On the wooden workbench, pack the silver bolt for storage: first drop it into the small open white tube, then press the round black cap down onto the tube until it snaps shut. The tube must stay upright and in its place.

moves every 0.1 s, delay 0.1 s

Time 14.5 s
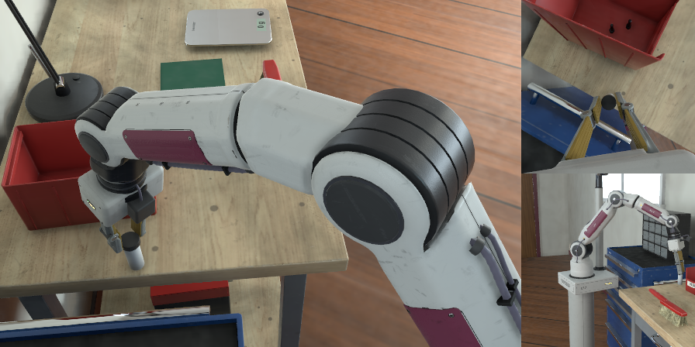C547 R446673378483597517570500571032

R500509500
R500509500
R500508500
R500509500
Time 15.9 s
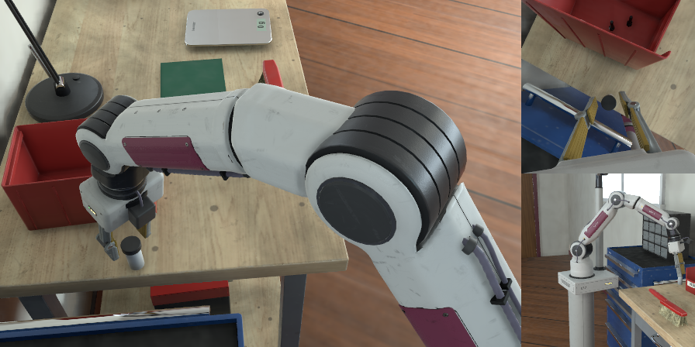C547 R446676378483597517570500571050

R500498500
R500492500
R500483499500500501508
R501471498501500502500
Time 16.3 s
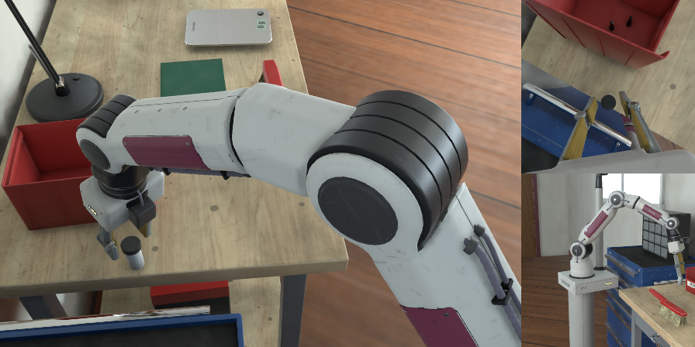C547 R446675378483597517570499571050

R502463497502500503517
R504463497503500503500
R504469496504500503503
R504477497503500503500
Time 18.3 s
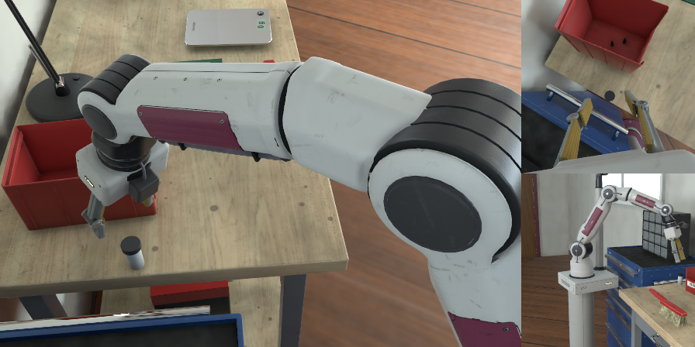C547 R448656376477594523570500571072

hold
hold
hold
hold
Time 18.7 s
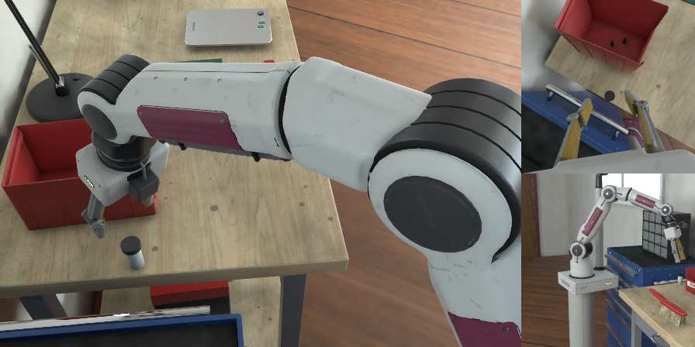C547 R448656376477594523570500571072

done
